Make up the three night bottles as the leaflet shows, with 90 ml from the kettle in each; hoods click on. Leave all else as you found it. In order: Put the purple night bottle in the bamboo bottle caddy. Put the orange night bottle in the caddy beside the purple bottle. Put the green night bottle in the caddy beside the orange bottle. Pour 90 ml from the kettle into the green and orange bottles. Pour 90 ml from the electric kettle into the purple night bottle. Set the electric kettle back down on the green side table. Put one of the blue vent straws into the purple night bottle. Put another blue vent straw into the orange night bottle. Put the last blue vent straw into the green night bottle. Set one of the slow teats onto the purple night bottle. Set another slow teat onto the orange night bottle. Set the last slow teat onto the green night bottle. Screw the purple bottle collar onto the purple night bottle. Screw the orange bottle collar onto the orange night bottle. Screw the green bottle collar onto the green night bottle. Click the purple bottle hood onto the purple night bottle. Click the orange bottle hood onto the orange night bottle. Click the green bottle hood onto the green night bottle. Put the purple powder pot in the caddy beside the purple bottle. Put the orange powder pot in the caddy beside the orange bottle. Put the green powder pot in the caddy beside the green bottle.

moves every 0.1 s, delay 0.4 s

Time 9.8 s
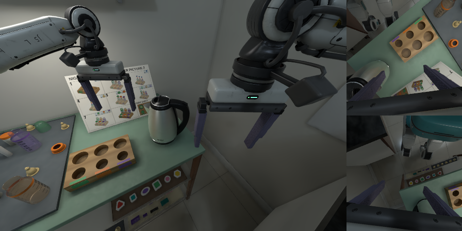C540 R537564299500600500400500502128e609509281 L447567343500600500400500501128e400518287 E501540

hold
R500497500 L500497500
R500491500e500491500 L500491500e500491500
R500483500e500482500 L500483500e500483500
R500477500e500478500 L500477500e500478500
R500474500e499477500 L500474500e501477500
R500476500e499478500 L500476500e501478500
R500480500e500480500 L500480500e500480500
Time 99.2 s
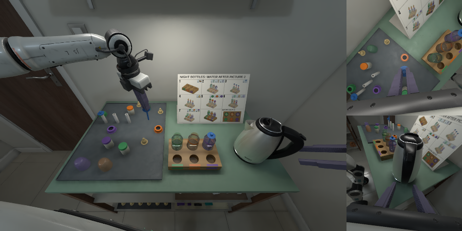C544 R630607307440568541556500583055e640539214 L472585353511599513577500436012e405518302 E512544

L548498480e538491508
L546499481500501500500e539495507
L544501483500502500500e538497505
L540502484
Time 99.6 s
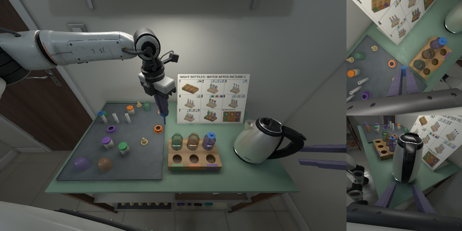C544 R630607307440568541556500583055e640539214 L497583343511599513576500434012e419516308 E512544

L535503486
L524503490
L510501496
hold
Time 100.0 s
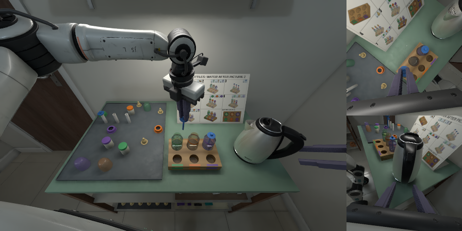C544 R630607307440568541556500583055e640539214 L517582334511599513574501433012e436512311 E512544

hold
L500500500
L500504500
L500510500
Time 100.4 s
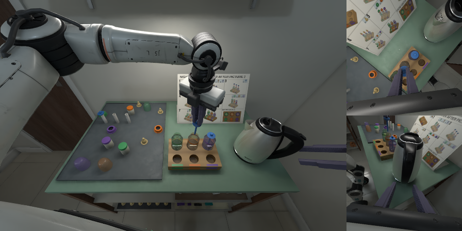C544 R629607307440568541556500583055e640539214 L528584330511599513574501433012e446512312 E512544

L500519501
L500528500
L500533499
L500533500
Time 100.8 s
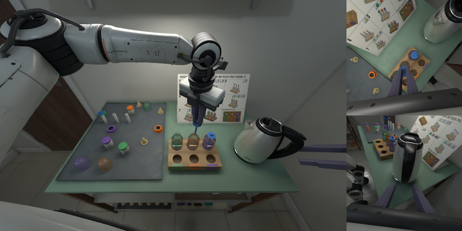C544 R630607307440568541556500583055e640539214 L528584330511599513574500433012e446513312 E512544

L500527500
L500519500
L500510500
L500504500
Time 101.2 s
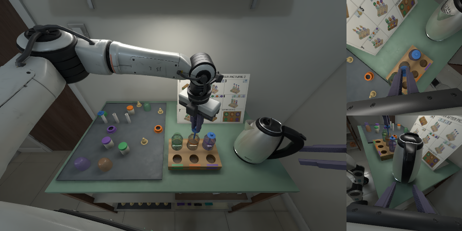C544 R630607307440568541556500583055e640539214 L528595330511599513574500433012e447518313 E512544

hold
hold
L500501500500500500520
hold
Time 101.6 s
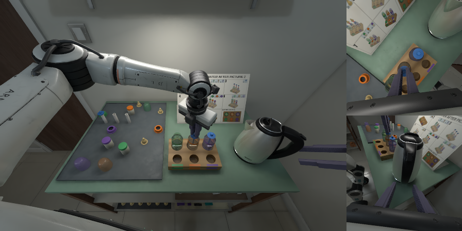C544 R630607307440568541556500583055e640539214 L528604330511599513574500433012e447523314 E512544

hold
hold
hold
hold
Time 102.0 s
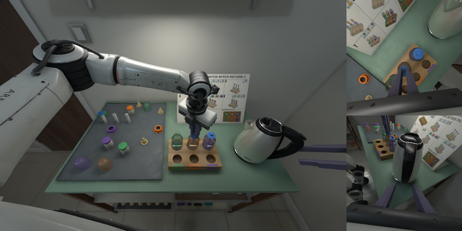C544 R630607307440568541556500583055e640539215 L528604330511598513574500433012e447523314 E512544

L499494500
L497484500
L491481502
L482486505
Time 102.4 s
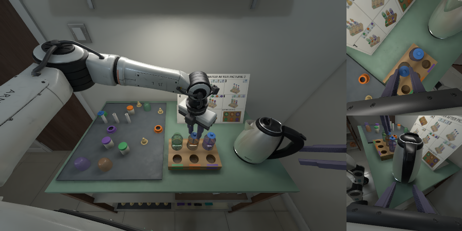C544 R630607307440568541556500583055e640539214 L528605330511598513574500433032e447523314 E512544

L470491510500499500500
L459493514500497500500e463495496
L452495517499496500500e458495493
L451496517499495500500
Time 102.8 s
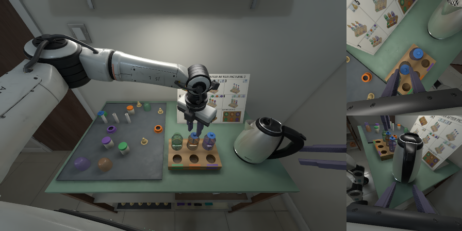C544 R630607307440568541556500583055e640539214 L527600330512598513574500433032e445520314 E512544

L451498517500494500500
L451499517500494501500
L451500518500493501500
L451500518500493501500
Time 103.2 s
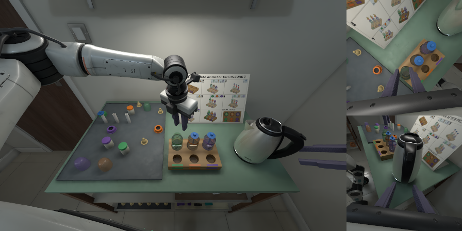C544 R630607307440568541556500583055e640539214 L512596335511598514576500435032e429518312 E512544

L451500518500493501500
L451500518500493500500
L451501517500493500500e474503483
L451502517500493501500e478502484
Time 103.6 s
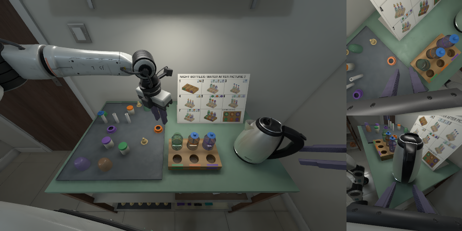C544 R630607307440568541556500583055e640539214 L487595344510598514582500443032e411519306 E512544

L452502517500493501500e480505485
L452503517500493500500e481507485
L451504517500493500500e484505486
L451504517500493501500
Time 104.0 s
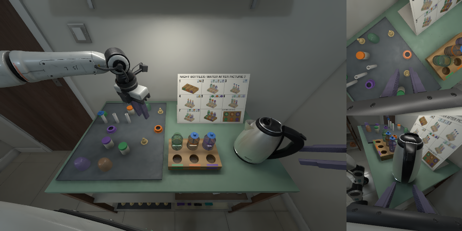C544 R630607307440568541556500583055e640539214 L465595351509598515588499452032e398522298 E512544

L451503518500493501500
L451504518500493501500
L452505518501494500500
L452506517501494500500
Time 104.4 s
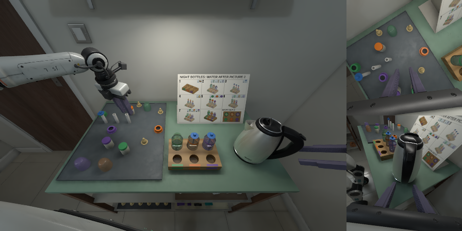C544 R630607307440568541556500583055e640539215 L446597358508598516592499461032e389524292 E512544

L453507516500493501500
L456507516500494501500
L461508515501496501500
L466508513501497500500e504501505
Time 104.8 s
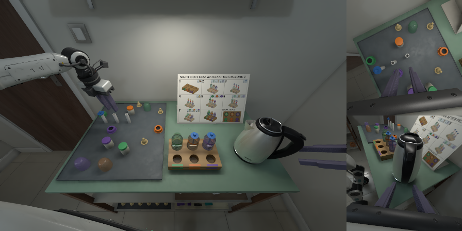C544 R630607307440568541556500583055e640539214 L421598367505599516596499472032e386527288 E512544

L476506509
L490502505
hold
hold
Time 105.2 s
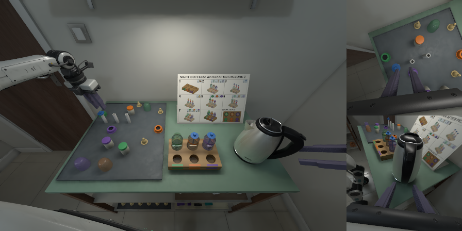C544 R630607307440568541556500583055e640539214 L402602373504599517598500480032e386529288 E512544

L500500500500500501500
L499500500
L500504500
L500512501
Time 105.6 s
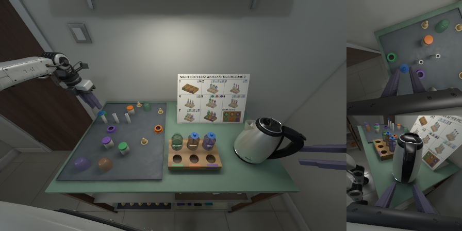C544 R630607307440568541556500583055e640539214 L396604376504598517598499481032e387530290 E512544

L500516502
L501516502
L501514501
L500512501
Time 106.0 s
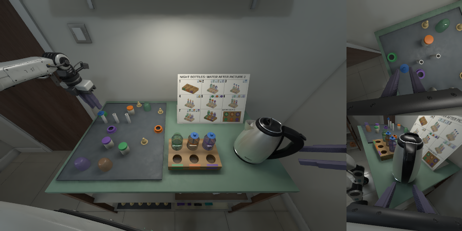C544 R630607307440568541556500583055e640539215 L395604376503599517598500481032e387530290 E512544

L500508501
L501504500
hold
hold
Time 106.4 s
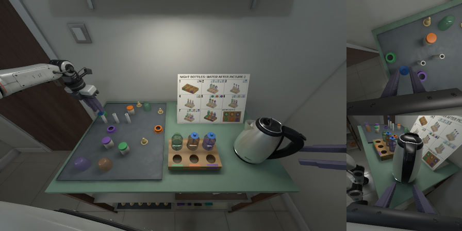C544 R630607307440568541556500583055e640539214 L396611376503599517598500481032e388532291 E512544

hold
L499500500500500500478
hold
L500500500
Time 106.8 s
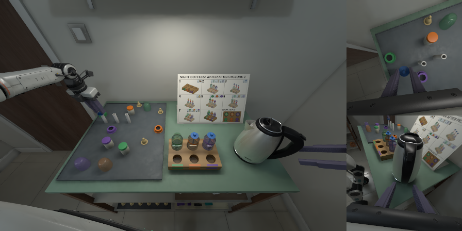C544 R630607307440568541556500583055e640539214 L396613377503599517598500481032e388533291 E512544

hold
hold
hold
hold
